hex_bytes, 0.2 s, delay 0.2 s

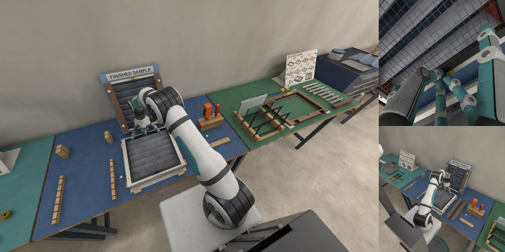R -305 776 596, -3 100 -3, -38 2 93, 0, tips 0 -9 147, 94 -30 143, 6 4 147, -6 4 146, -89 -29 145. Base. Camera 845, 0 77 64, 100 0 0

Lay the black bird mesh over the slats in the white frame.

7FD80B81E81580E802E25800800800800800800800800800800800800800800800800800800
